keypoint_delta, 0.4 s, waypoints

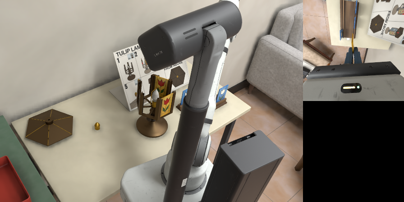R 377 740 1268, 0 100 1, -75 -1 66, 4. Base. Camera 1826, 5 67 74, 100 -8 0

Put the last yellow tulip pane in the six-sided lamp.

R441450472506499499493499497 B500500500
